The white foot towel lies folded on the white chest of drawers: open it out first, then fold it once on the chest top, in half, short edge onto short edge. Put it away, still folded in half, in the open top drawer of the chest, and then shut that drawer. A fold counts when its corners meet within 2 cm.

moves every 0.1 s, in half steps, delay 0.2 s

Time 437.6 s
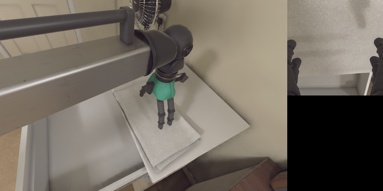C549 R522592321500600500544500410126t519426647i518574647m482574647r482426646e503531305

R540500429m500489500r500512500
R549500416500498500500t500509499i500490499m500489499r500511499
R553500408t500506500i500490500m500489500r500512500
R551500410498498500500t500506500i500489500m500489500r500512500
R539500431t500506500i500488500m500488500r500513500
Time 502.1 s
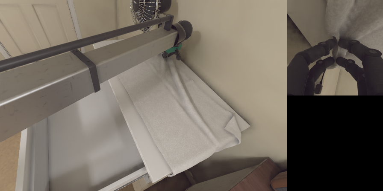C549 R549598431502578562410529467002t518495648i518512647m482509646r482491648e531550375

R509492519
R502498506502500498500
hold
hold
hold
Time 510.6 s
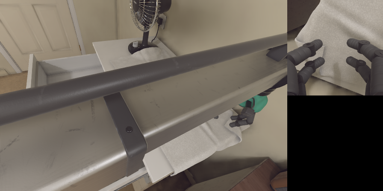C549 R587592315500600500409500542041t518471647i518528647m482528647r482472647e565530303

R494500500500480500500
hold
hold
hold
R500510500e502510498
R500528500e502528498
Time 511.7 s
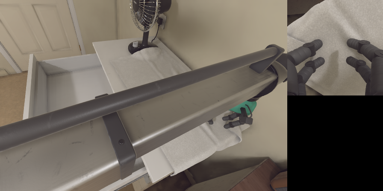C549 R586601315500600500403500525041t518471647i518528647m482528647r482472647e563540303

hold
hold
R514500497
R531500494
R545502493502500498500
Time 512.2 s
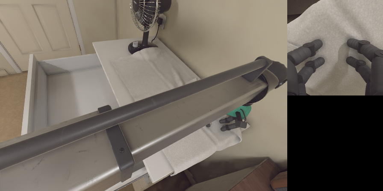C549 R586604315500600500403500525041t518471647i518528647m482528647r482472647e565542303

R553500492
R555500490
R557500490500500498500
R557500490
R555500490502500498500
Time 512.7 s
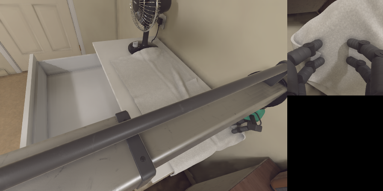C549 R599604313501600501403501525041t518471647i518528647m482528647r482472647e578542301

R545500491
R529500494500500498500
R514500499
hold
hold
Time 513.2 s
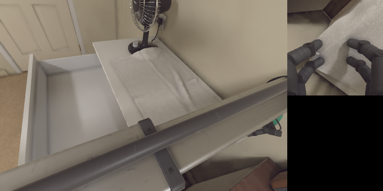C549 R611604311503600501403502525041t518471647i518528647m482528647r482472647e587542299

hold
R500500500
hold
R500492500e498492498
R500478500e498478498
R500462500e498464498
R500456500e498458498
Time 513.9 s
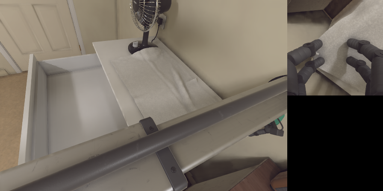C549 R611602311503600501403502525041t518471647i518528647m482528647r482472647e587540299

R500460500e498460498
R500474500e498474498
hold
hold
hold
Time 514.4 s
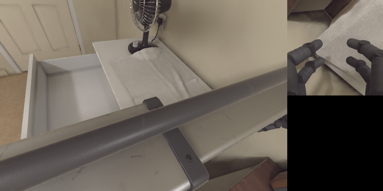C549 R611593311503600501403502525041t518471647i518528647m482528647r482472647e587532299

hold
hold
hold
R474500494500516500500t500498500i500503500m500503500r500497500
R447500488500536502500
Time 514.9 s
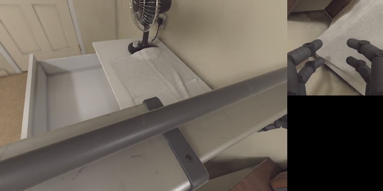C549 R611593311503600501403502525041t518471647i518528647m482528647r482472647e587532299

R421498484500552502500t500498500
R405500483500564502500m500501500
R395500480500570504500
R399500480500568504500
R423500484500554502500
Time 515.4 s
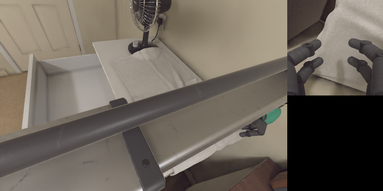C549 R589593306501600500428501570046t518469647i518531647m482531647r482469647e566532295

R449500488500536502500
R474500494500518502500
R492500499500506502500
hold
hold
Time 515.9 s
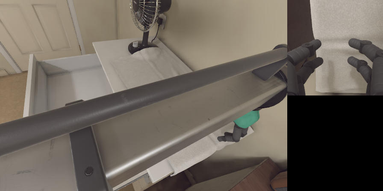C549 R576593304500600500452500588046t518469647i518531647m482531647r482469647e554532292

R500502500
R500510500e500510500
R500526500e500526500
R502538500e500538500
R502542500e500542500
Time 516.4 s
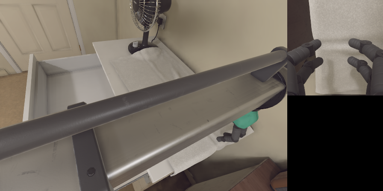C549 R577596304500600500452500588046t518469647i518531647m482531647r482469647e555535292

R500534500e498534500
R498518500e498518500
hold
R500498500
hold
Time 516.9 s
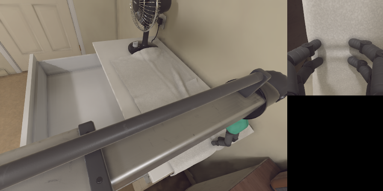C549 R577603304500600500452500588046t518469647i518531647m482531647r482469647e555542292

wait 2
R500502500
R500504500
R500506500
R500506500
R500508500
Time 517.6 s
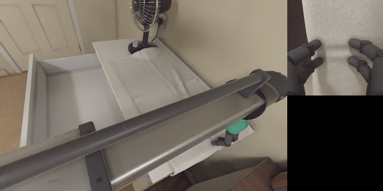C549 R577604304500600500452500588046t518469647i518531647m482531647r482469647e555542292

R500508500
R500508500
R500500500
hold
hold
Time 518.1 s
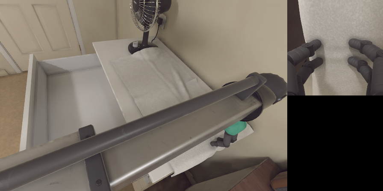C549 R577605304500600500452500588046t518469647i518531646m482531646r482469646e555544292

hold
hold
hold
hold
Rt500505500i500495500m500495500r500505500
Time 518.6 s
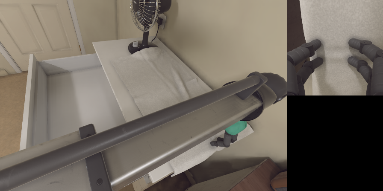C549 R576605304500600500452500588046t518469647i518531646m482531646r482469646e555543292

hold
Rt500505500
Rt500505500i500495500m500495500r500505500
Rt500505500i500495500
Rt500505500m500496500r500504500
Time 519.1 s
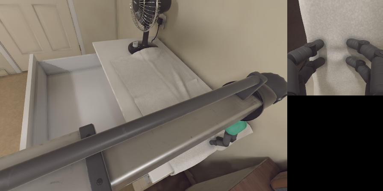C549 R576605304500600500452500588035t518475647i518526646m482527646r482474646e555543292

Rt500505500i500495500m500496500r500504500
Rt500505500i500495500m500496500r500504500
Rt500505500i500495500m500496500r500504500
Rt500505500i500495500m500496500r500504500
Rt500505500i500495500m500496500r500504500
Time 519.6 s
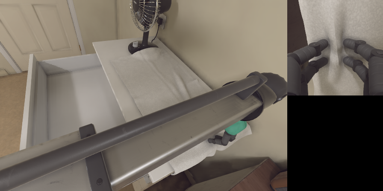C549 R576605304500600500452500588022t518483647i518521647m482521646r482479646e555543292

Rt500505500i500495500m500496500r500504500
Rt500505500i500495500m500496500r500504500
Rt500505500i500495500m500496500r500504500
Rt500505500i500495500m500496500r500504500
Rt500505500i500494500m500496500r500504500
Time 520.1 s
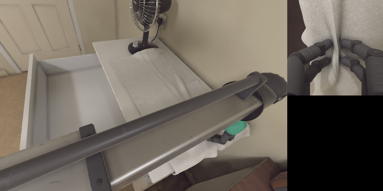C549 R576605304500600500452500588009t518490647i518515647m482516646r482485646e555543292

Rt500505500i500494500m500496501r500504501
Rt500506499i500494499m500496500r500504500
R502502500t500502499i500498499m500495500r500505500
Rm500494500r500506500
hold
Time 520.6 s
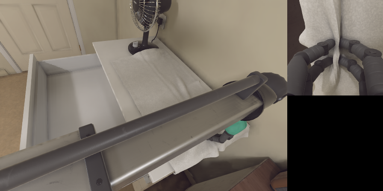C549 R576605304499600500452500588004t518493647i518514647m482512647r482490647e555543292

R502498500m500498499r500507499
R502488500t500505498i500493498m500493497r500507497e500486500
R502474500t500509496i500488495m500488494r500512494e500472500
R500466500t500511495i500484493m500483493r500515492e500468500
R500476500m500484493e500476500
hold
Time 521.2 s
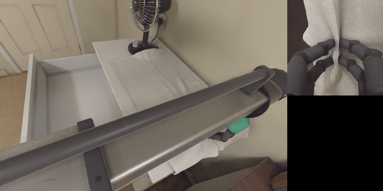C549 R577600304500600500452500588003t518494647i518513647m482511647r482491647e555538292

hold
hold
hold
hold
hold
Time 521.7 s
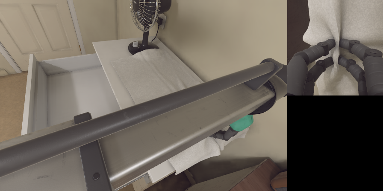C549 R577599304500600500452500588003t518494647i518513647m482510647r482491647e555537292

hold
hold
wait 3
R488500521
R476500546
R465500569
